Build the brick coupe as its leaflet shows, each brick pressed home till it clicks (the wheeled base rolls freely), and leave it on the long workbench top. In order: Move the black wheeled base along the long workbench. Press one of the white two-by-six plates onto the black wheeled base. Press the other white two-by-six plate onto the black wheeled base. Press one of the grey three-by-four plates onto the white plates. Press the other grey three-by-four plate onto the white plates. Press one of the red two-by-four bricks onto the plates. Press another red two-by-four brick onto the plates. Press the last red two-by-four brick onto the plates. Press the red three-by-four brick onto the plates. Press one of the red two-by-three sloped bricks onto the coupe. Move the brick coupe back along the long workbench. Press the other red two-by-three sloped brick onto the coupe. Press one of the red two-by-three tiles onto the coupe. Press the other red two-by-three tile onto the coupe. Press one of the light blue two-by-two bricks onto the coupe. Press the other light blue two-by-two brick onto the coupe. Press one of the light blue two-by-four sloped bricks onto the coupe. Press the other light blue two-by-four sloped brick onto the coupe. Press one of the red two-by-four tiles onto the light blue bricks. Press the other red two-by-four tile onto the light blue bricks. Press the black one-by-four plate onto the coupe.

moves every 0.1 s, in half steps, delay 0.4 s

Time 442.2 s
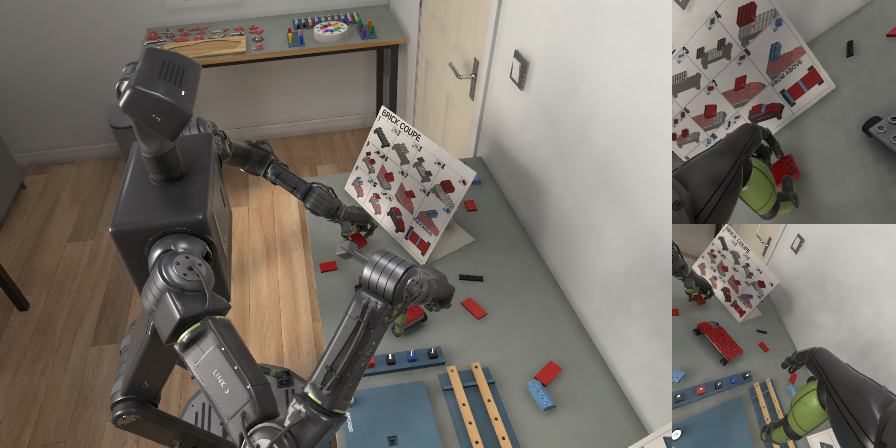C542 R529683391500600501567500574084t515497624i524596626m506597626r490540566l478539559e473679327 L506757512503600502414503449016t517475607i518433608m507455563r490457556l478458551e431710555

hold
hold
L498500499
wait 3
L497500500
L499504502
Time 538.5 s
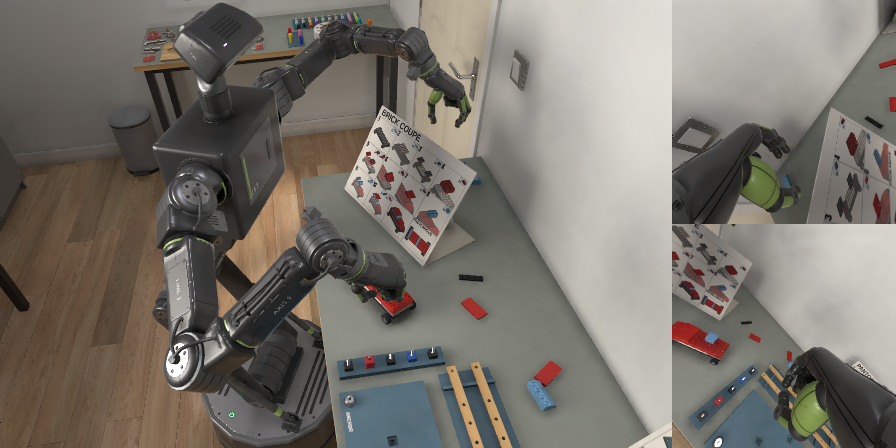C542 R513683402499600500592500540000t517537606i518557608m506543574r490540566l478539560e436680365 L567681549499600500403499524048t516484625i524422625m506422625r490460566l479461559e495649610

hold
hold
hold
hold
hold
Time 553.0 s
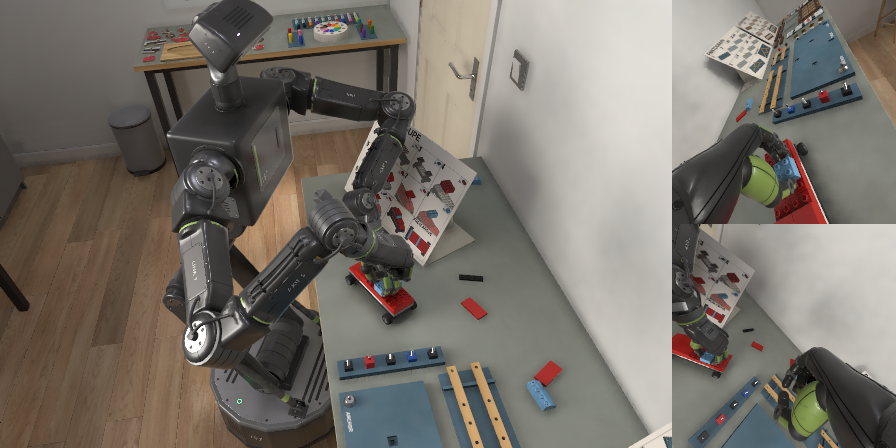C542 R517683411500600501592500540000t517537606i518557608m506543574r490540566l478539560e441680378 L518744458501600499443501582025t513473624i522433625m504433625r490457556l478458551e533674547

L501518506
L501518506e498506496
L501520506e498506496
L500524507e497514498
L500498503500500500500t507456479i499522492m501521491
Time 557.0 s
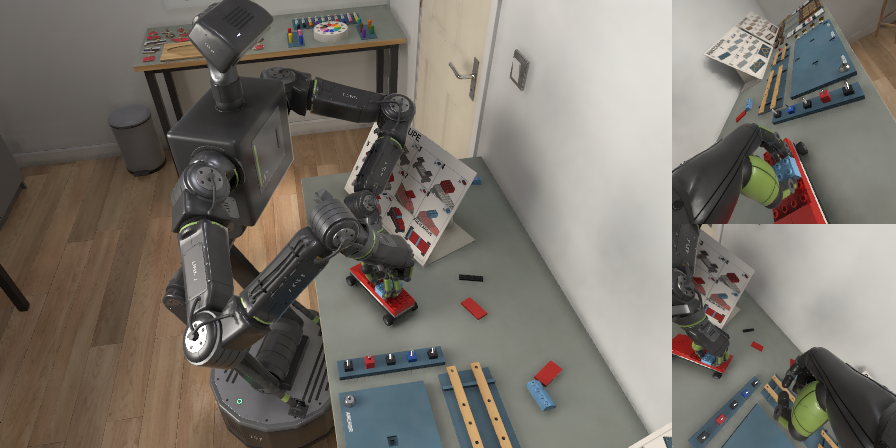C542 R517683411500600501592500540000t517537606i518557608m506543574r490540566l478539560e441680378 L519745457501600499443502582025t514473624i524433625m506433625r490457556l478458551e532675547

hold
L499498502
hold
hold
hold
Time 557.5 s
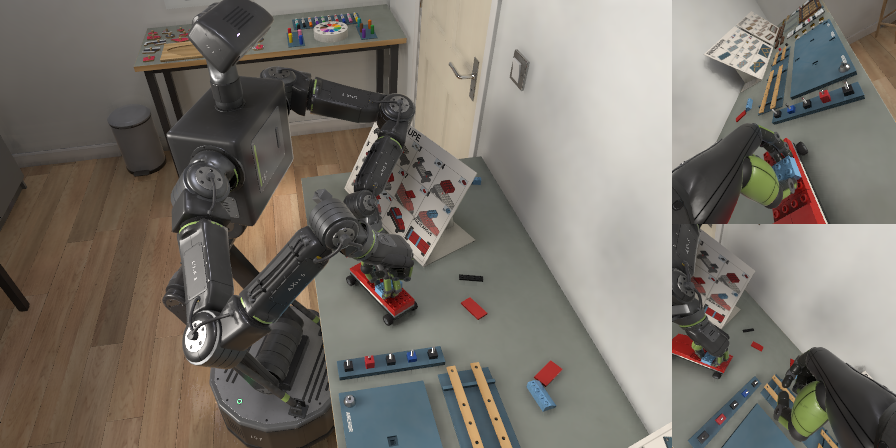C542 R517683411500600501592500540000t517537606i518557608m506543574r490540566l478539560e441680378 L519745457501600499443502582025t514473624i524433625m506433625r490457556l478458551e532675547

hold
L498500503t504470489i498515496m500514495
L498502503t501492498i499504499m500504499
L495506504t500502500i500499500m500499500
Lt500503500i500497500m499497500
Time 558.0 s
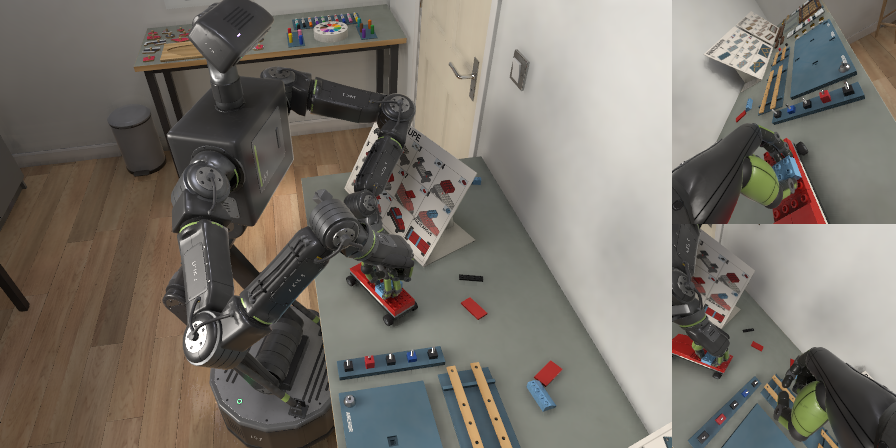C542 R517683411500600501592500540000t517537606i518557608m506543574r490540566l478539560e441680378 L519745457501600499443502582025t514473624i524433625m506433625r490457556l478458551e532675547

Lt500508500i500494500m500494500r500501501l500500501
Lt501512501i500488500m500488500r500502503l500501504
Lt502513501i500493500m500493500r500503505l500501503
Lr500501506l501502505
Lt503506500m500501500r500501504l501500503
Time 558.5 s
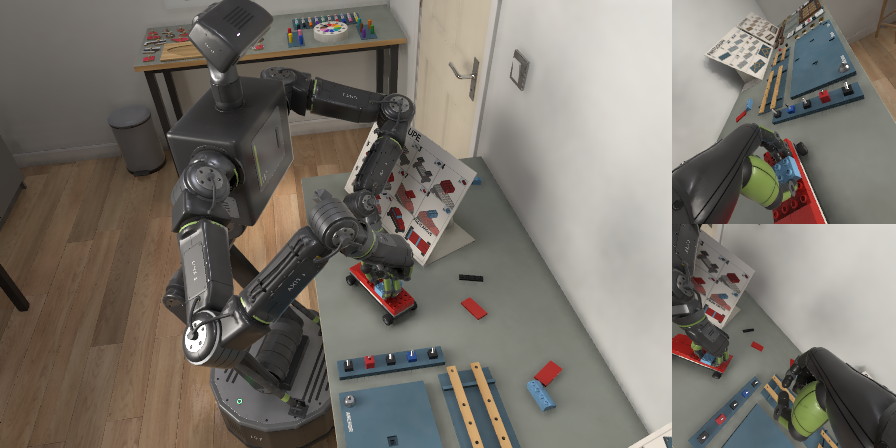C542 R517683411500600500592500540000t517537606i518557608m506543574r490540566l478539560e441680378 L519745457501600499443502582029t514475624i524431625m506431625r490457556l478458551e532675547

Lt503502500r500500504l500500503
L499498504r500500502l500500502
L499476504t503499501i499501500r500500502
L503448510498496499500t502497501
L513424522500490500500t499496500r500500501l501500501e512450524
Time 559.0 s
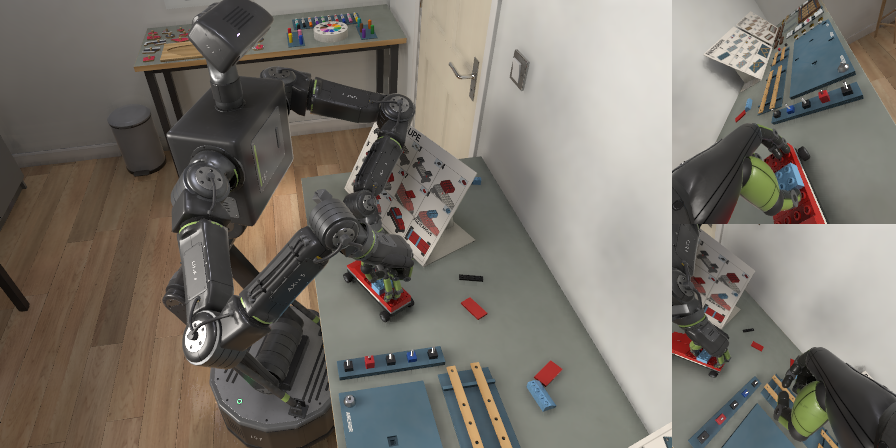C542 R517683411500600501592500540000t517537606i518557608m506543574r490540566l478539560e441680378 L519745457501600499444501583051t514488624i524422625m506422625r490460563l478460556e532675547

L524412538500486500500t499496500e512436537
L531406549500484500500l500501501
L533408553502484501500
L532408554502486501500t499499500
L529408557502486501500e493440555
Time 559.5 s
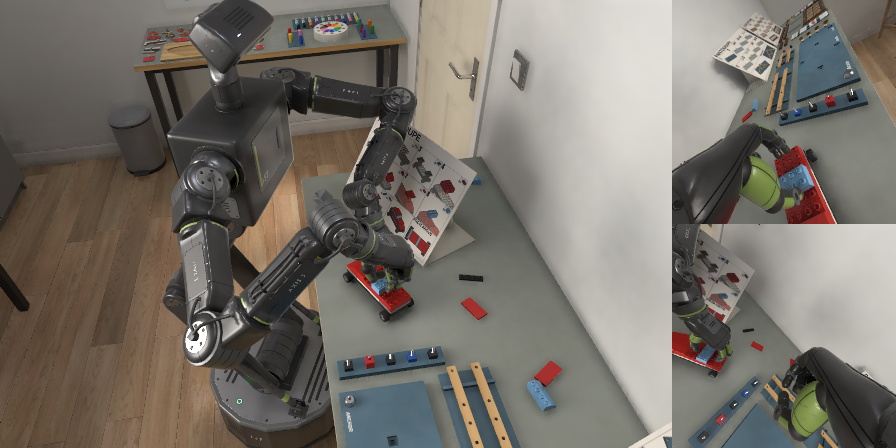C542 R517683411500600501592500540000t517537606i518557608m506543574r490540566l478539560e441680378 L520736460501600499441501581048t516486625i523423625m506423625r490460566l479460559e534669550

L530410560502484501500e490440560
L533410563502484501500e486450562
L534410564502484501500e481454561
L534414564502484501500e477456560
L532420560500486500500e475460553
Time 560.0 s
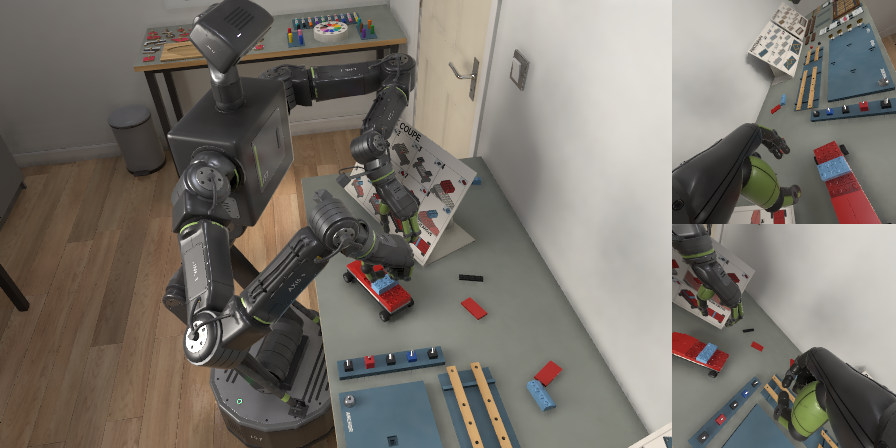C542 R517683411500600501592500540000t517537606i518557608m506543574r490540566l478539560e441680378 L529711474501600499430501571046t515484625i523423625m506423625r490460566l478461560e534653565

L529428552500488500500e477470543
L524454541502490501500
L518478529502492501500
L509490514
L501496506
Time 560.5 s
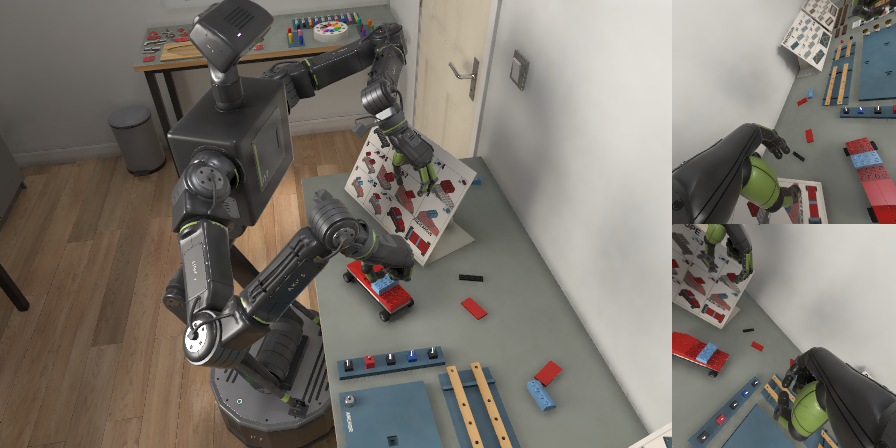C542 R517683411500600501592500540000t517537606i518557608m506543574r490540566l478539560e441680377 L538687490500600499420500560046t515484625i523423625m506423625r490460566l478461560e529640582

hold
hold
hold
hold
L497500500
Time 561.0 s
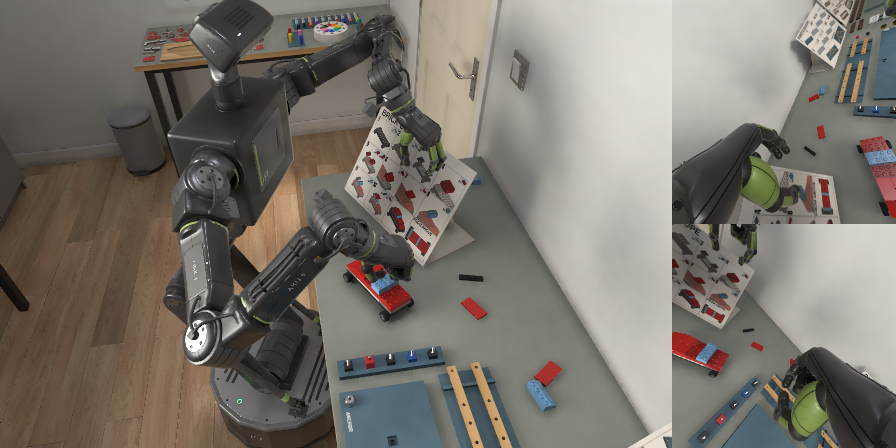C542 R517683411500600501592500540000t517537606i518557608m506543574r490540566l478539560e441680378 L543681497499600500417499555046t515484625i523423625m506423625r490460566l478461560e526638587

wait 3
B496497505
B486489515
B474479527
B464471537
B459466543
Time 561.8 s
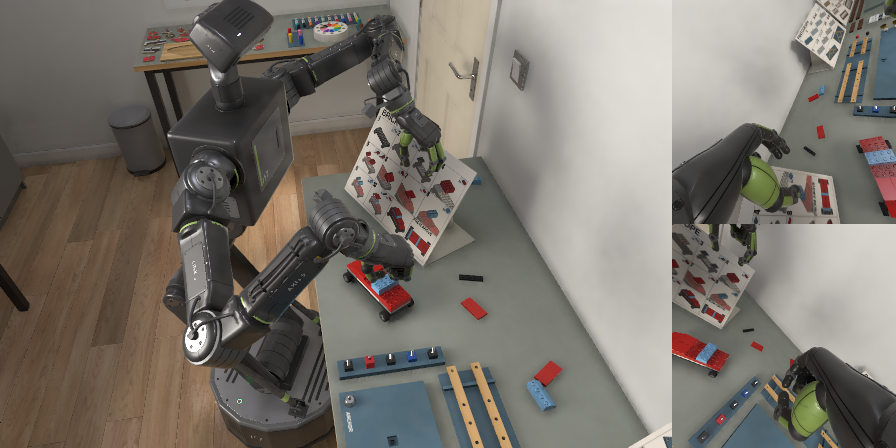C542 R517683411500600501592500540000t517537606i518557608m506543574r490540566l478539560e441680377 L542681497499600500417499555046t515484625i523423625m506423625r490460566l478461560e526638587

B458465544
B461468540
B469475533
B480484522
B492493510
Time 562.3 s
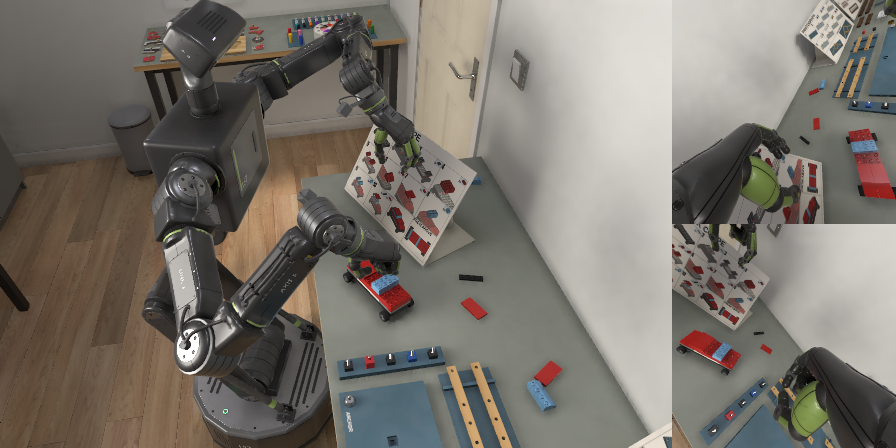C542 R509683414500600500587500550000t517537606i518557608m506543574r490540566l478539560e437680371 L525680502499600500411499546046t515484625i523423625m506423625r490460566l478461560e499638590

B503500503
B512502503
B519503505
B526503508
B533503511
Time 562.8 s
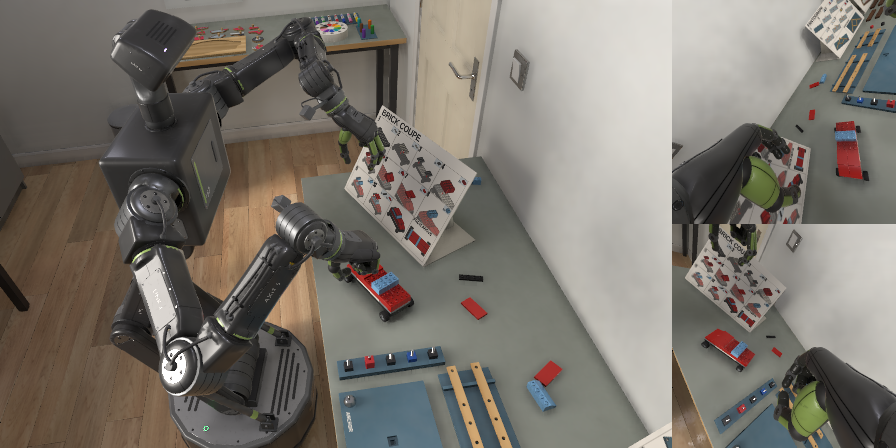C542 R501683414500600501581500559000t517537606i518557608m506543574r490540566l478539560e436680366 L507680503500600500407500536046t515484625i523423625m506423625r490460566l478461560e473638589

B539504513
B544505515
B549506517
B552507518
B555507518
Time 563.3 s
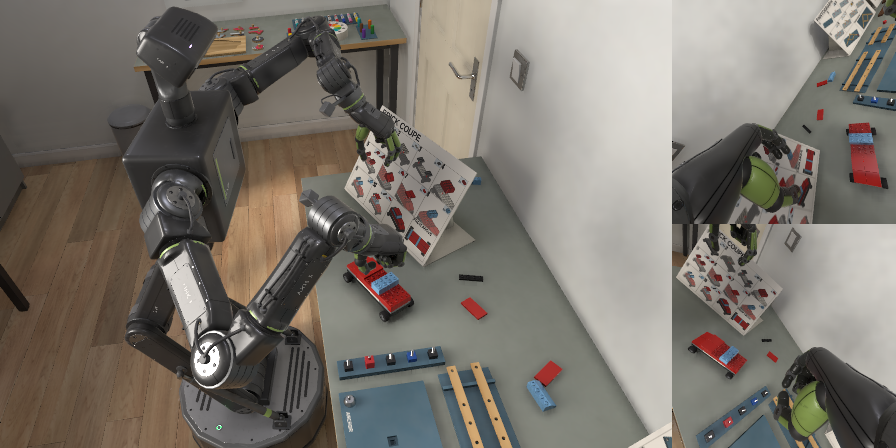C542 R515683418500600500579500561000t517537606i518557608m506543574r490540566l478539560e450680367 L519681507499600500406499534046t515484625i523423625m506423625r490460566l478461560e483638591

B556507519
B557507519
B556507519
B554506518
B551506517
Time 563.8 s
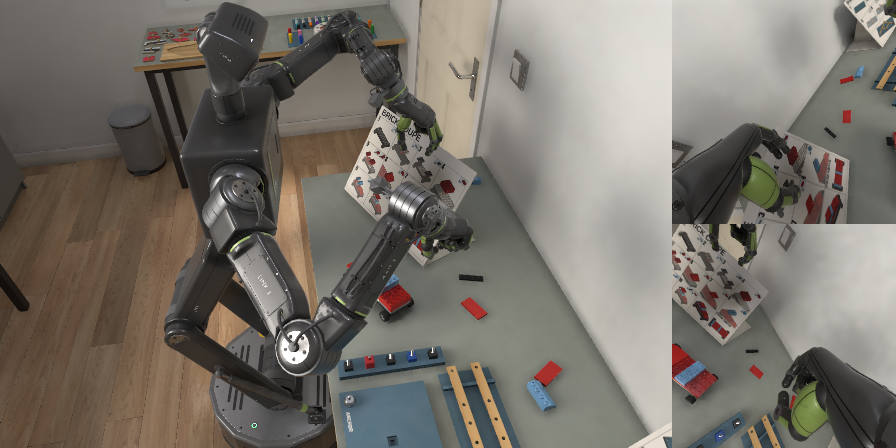C542 R548683428499600500575500566000t517537606i518557608m506543574r490540566l478539560e485680373 L546681517499600500404499527046t515484625i523423625m506423625r490460566l478461560e503638598

B549506516
B544505515
B538505513
B531504511
B525503508
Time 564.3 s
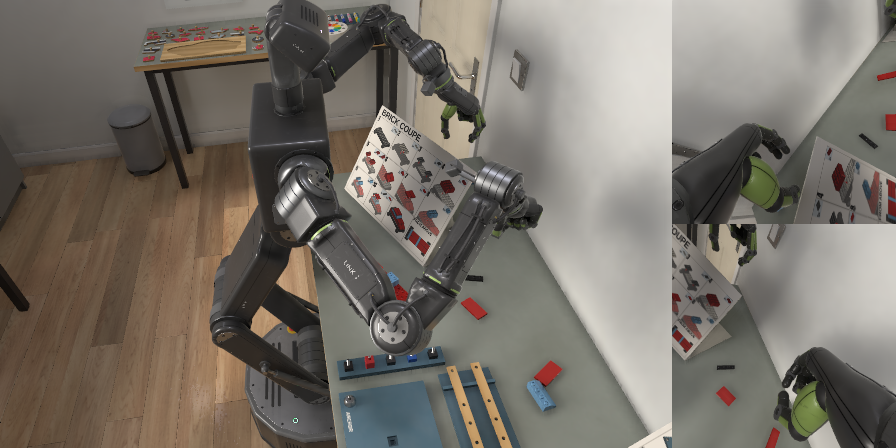C542 R582683441499600500571500571000t517537606i518557608m506543574r490540566l478539560e524680381 L575681529499600500402499521046t515484625i523423625m506423625r490460566l478461560e526638608

B517502506
B510501503
hold
hold
hold
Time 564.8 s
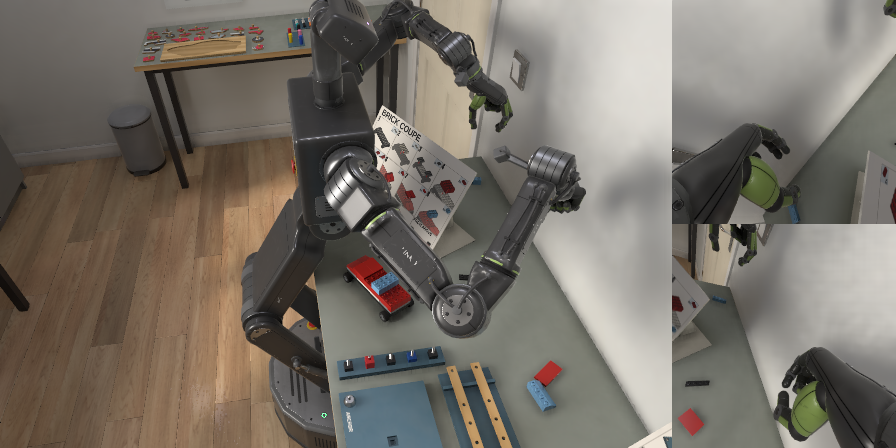C542 R604683451499600500567500574000t517537606i518557608m506543574r490540566l478539560e548680388 L592681539499600500401499516046t515484625i523423625m506423625r490460566l478461560e540638615

hold
hold
hold
hold
hold
